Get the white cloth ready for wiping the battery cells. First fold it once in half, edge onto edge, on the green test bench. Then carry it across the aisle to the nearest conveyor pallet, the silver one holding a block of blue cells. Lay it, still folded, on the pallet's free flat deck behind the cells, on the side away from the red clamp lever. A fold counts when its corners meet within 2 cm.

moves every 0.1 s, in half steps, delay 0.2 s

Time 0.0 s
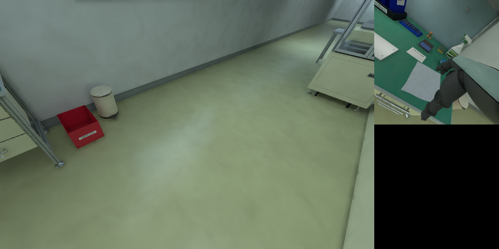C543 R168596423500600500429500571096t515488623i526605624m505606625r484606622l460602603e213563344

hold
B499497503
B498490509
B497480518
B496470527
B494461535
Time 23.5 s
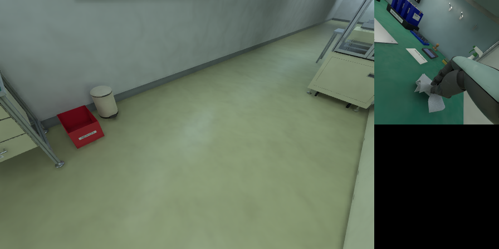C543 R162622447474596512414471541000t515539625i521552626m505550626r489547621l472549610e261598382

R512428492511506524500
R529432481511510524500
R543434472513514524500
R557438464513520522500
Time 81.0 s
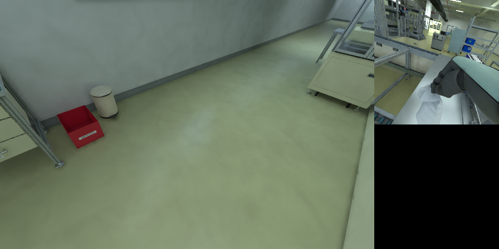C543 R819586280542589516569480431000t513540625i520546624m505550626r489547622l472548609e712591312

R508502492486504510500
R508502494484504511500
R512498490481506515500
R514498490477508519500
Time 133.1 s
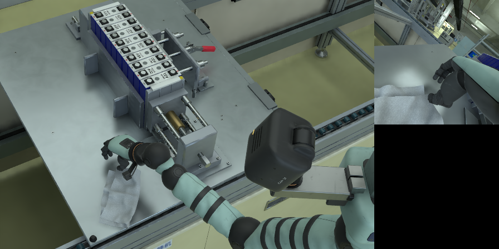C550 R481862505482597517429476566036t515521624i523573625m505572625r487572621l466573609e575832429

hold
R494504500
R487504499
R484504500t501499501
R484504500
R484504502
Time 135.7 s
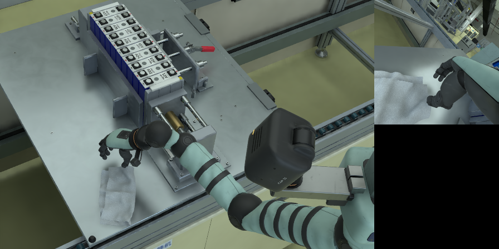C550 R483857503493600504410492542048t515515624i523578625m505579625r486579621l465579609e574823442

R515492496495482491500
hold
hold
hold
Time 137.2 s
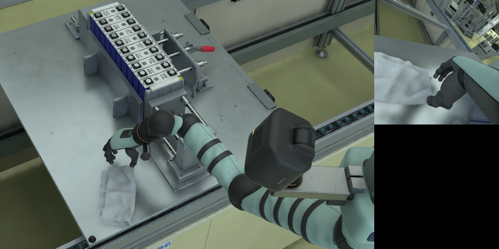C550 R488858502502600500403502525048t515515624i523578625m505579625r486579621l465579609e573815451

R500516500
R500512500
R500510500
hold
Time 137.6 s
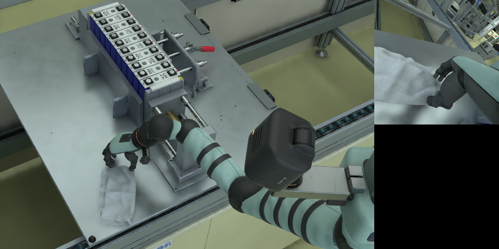C550 R487863502502600500403502524048t515515624i523578625m505579625r486579621l465579609e574816450

hold
R502504499i500501500
hold
Ri500501501
Rt500501500
hold
R502506499
Rt500499500i500503500m500501500r500501500l500501500
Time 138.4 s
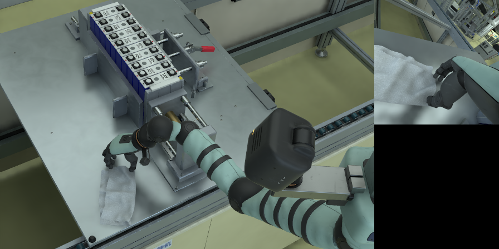C550 R487864502502600500403502524048t515515624i523578625m505579625r486579621l465579609e574816450

R502506499499498498500t500495500i501508500m500505500r500505500l499504500
R502504499499498496500t500491500i501512500m500508500r499508500
Rt500490500i501512500m500506500
Rt500495500i501508499l499503500
Rt500499500
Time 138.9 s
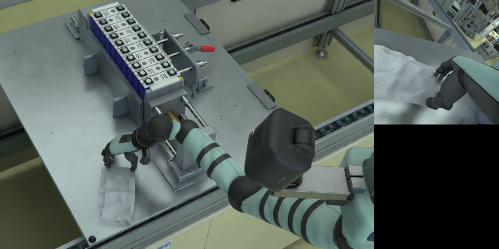C550 R487864502502600500403502524058t515511624i524584626m505583625r486583621l464583609e574815450

Rt500502500l499503500
R501504498i500499500l500501500
hold
R501498498i500497500
R501490498500500500500i500497500
R500480500i500497500
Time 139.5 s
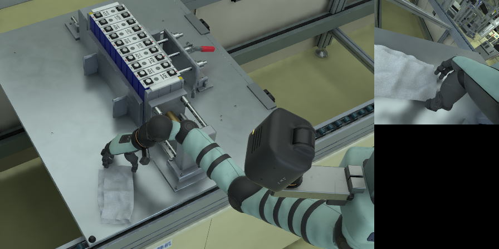C550 R487864502502600500403502524066t515507624i525591625m505586625r486587621l464586609e573816450

R501474502i500498501
R501468502
R500466500i500499500
R500478500
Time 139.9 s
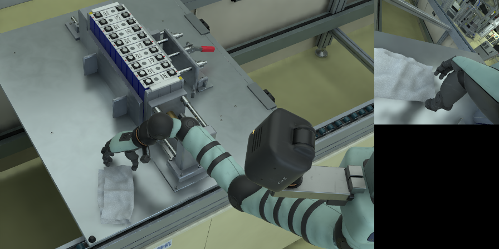C550 R487860502502600500403502524065t515507624i524587625m505586625r486587621l464586609e573815451

R500492500498500501500
hold
hold
hold
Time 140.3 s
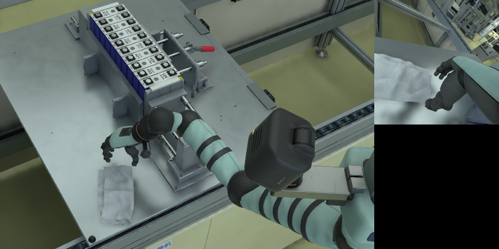C550 R488855502502600500403502524064t515507624i524586625m505586625r486587621l464586609e573812453

hold
R498500501
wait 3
R492504500500498500500t500503500i500496500m500497500r500497500l501497500
R486508502501496502500t500505500i499494500m500495500r500495500l501495500
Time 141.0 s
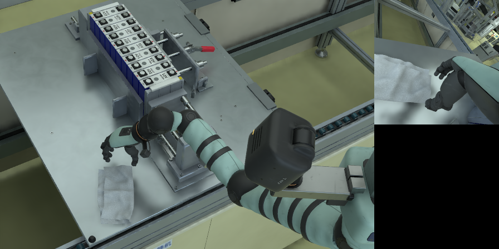C550 R487855502502600499403502524064t515507624i524586625m505586625r486587621l464586609e573812453

R484508502501494502500m500495500r500495500
R488512503500494500500t500501500i500499500m500499500r500496500l501497500
R492512502t500511499i500494500m500497500l500499500
R496514501t500501500i500499500m500499500
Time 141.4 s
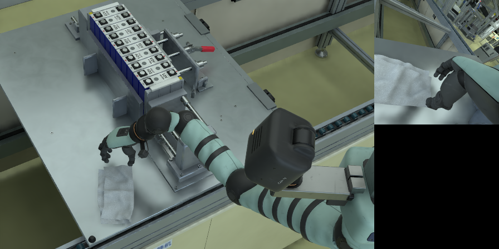C550 R485857502501600499402502521055t515511624i524581625m505582625r486582621l465582609e571811453

R498518501t500504500i500497500m500498500
R500520500t500497500i500502500
R500520500
R500516500
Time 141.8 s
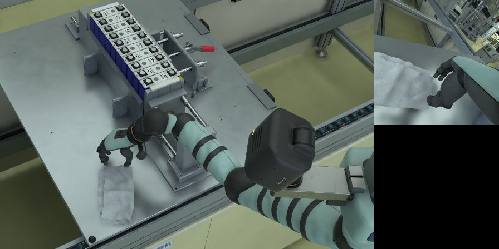C550 R484860502502600499402502519049t515516624i523578625m505580625r486580621l465581610e571810453

R500512500
R500510500
hold
hold
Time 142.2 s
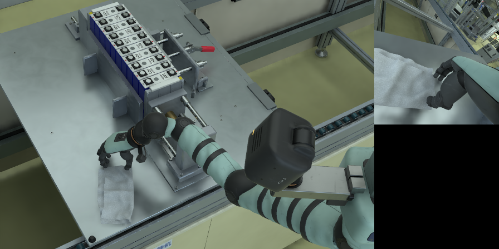C550 R484863503502600499402502520050t515514624i523580625m505579625r486580621l465581610e571811452

hold
Rt500496500i500504500m500504500r500503500l499503500
R502504499499500498500t500493500i501508500m500506500r500505500l499505500
Rt500492500i501508500
Ri501507500
Rt500499500m500502500
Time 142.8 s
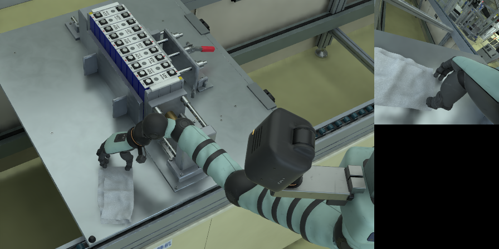C550 R483864503502600499402502520056t515511624i524582625m505582625r486583621l464584610e571811452

Rt500502500m500502500
Ri500500501
R501502498i500499501m500502500
R501496498
R502488499t500503500i500501500r500499500l500499500
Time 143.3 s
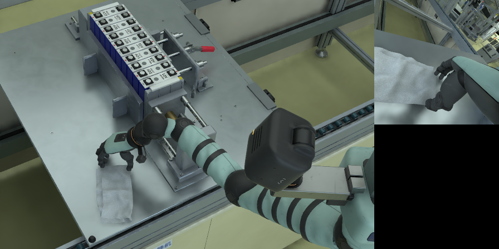C550 R483864503502600499402502520064t515508624i524588626m505586625r486585621l464586609e571811452

R500480500t500509500i500497500m500497500r500497500l501497500
R501474502t500499500i500501499m500499500r500501500l500501500
R500468500t500497500i500498499l500502500
R500466500
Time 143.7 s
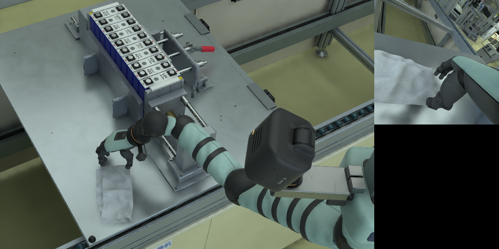C550 R484861502502600499402502520061t515511624i524588626m505586625r486584621l464584610e571811453

R498478501i500498500
hold
hold
hold
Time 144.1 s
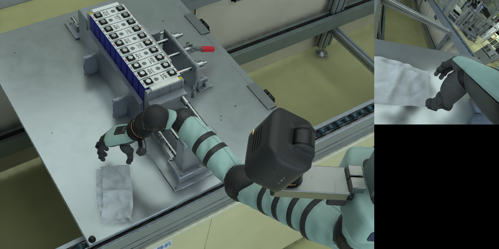C550 R484855503502600499402502520062t515509624i524586625m505586625r486586621l464586610e570808454

hold
Rt500497501i500503501m500495499r500499500
Rt500491501i501509502m500479490r501485496l501495501
Rt500485500i501515500m500465472r503465481l506471495
Rt500484498i501514498m500467458r503458457l510452473
Rt500489498i501509498m500482467r501474455l507463455
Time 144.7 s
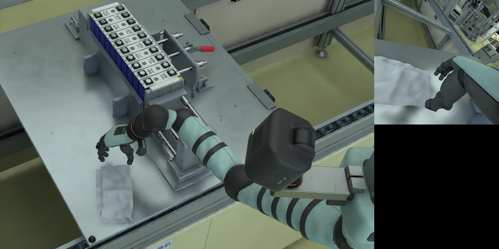C550 R484855502502600499402502520064t515505625i524590626m505577622r486581620l464585610e570808454

Rr500491471l503484461
Rm500498493l500499480
Rm500499494r500500494l500499494
R500500500500502500500t500501500i499495501m500500496l500501496
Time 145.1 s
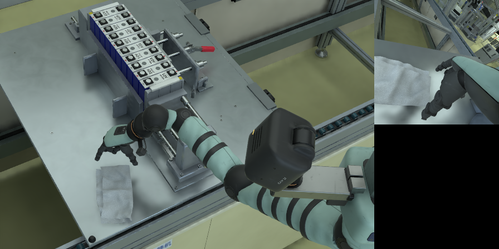C550 R484855502502600499402502520070t515489623i526604625m505544581r489540575l473536573e570808454

R494498493501514502500t500504501i499493501
R486496487499528502500t500505501
R483496482497536503500t500505501
R484494486499536502500t500511502i499493501m500500499r500500499l500500499
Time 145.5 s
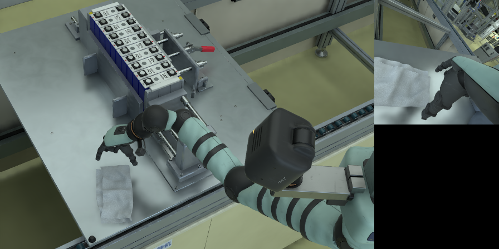C550 R483855502502600499403502524067t515490623i525600626m505543574r489540566l473537560e570810452

R488496485499534502500t500502500i500499500m500500499r500500501
R488498485499534502500i500501500m500499500r500500501
R488498487500532500500m500500501
R490498486500528500500l500500501
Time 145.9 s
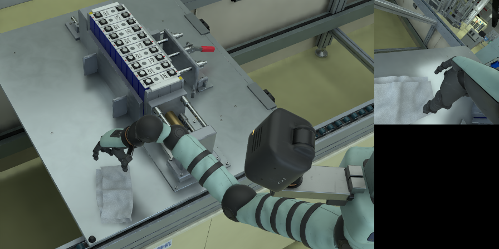C550 R480854499499600497413501549055t515499625i525594626m505544574r489540566l473537559e569818443

R493500488501526502500
R493500489501526502500
R493500488500528500500
R493500488500530500500
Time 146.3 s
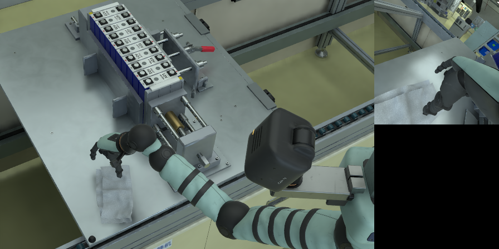C550 R477854496496600496427500568060t515496624i525597626m505543575r489540567l473537560e565822433

R492502486502534499500
R491502484501536498500
R491502482499536498500
R494502485500536500500
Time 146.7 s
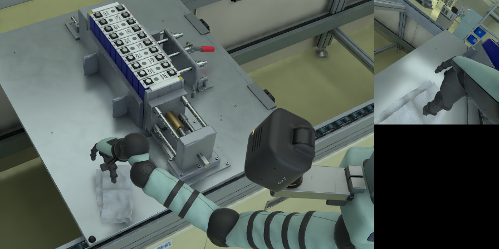C550 R476854493494600496445500583060t515496624i525597626m505543575r489540567l473537560e558819426

R496502485502536499500
R495502481502536499500
R495502481500536500500
R499502488500526500500
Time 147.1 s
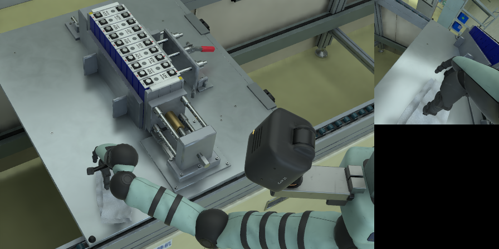C550 R474854489492600497470500595060t515496624i525597626m505543575r489540567l473537560e549812422

R499500496
hold
hold
R499502498499502498500
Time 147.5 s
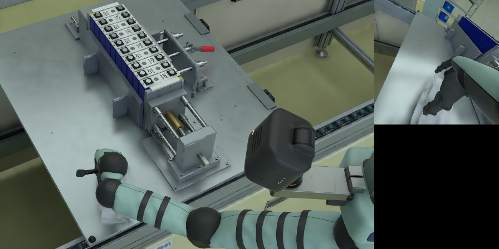C550 R474855486491600499488500599060t515496624i525597626m505543575r489540567l473537560e544806419

R497516497499508498500
R497530497499512498500
R499530496499510498500
R499526498
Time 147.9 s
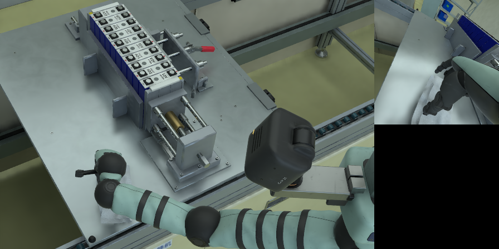C550 R473856486492600499491500600060t515496624i525597626m505543575r489540567l473537560e543804419

R498522499502502499500
R500518500
R498512501500500500500
R501510502
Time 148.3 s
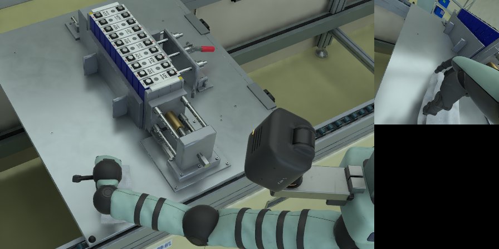C550 R473862485493600499496501600060t515496624i525597626m505543575r489540567l473537560e542803419

hold
hold
hold
R501504498t500497500i500504500
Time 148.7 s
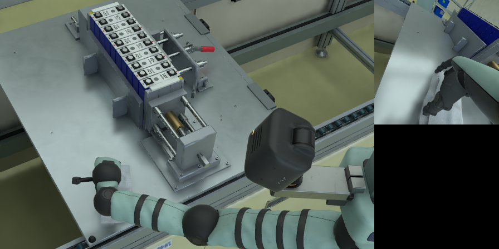C550 R473864485493600500496500600060t515495624i525597626m505543575r489540567l473537560e542803419

Rt501494499i501507499
R502506499i501506499
Rt501495499
Rt500497499
hold
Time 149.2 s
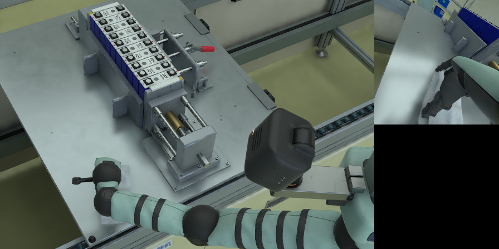C550 R473864486493600500496500600068t515490624i526604625m505543575r489540567l473537560e542803419

hold
R501496498t500500499
R501486498i500499500
R500478500500498500500t500501501
R501470502500496500500t499501501i500499500
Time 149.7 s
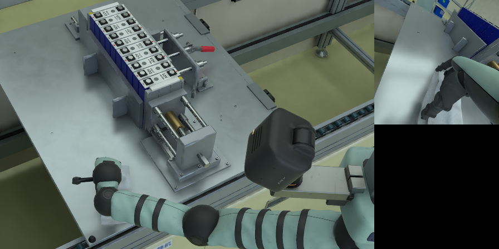C550 R473864485493600500496500600070t516489623i526604625m505543575r489540567l473537560e542803419

R505466503501492502500
R509464504501488504500
R509478504499490502500
R502492501
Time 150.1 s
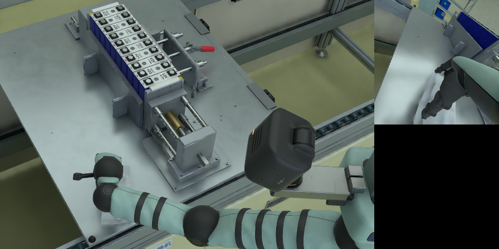C550 R473858486492600500492500600066t515490624i525598627m505543575r489540567l473537560e543804419

hold
hold
R510496499505486495500t500505501
R522492498508472492500t500508501i500500499
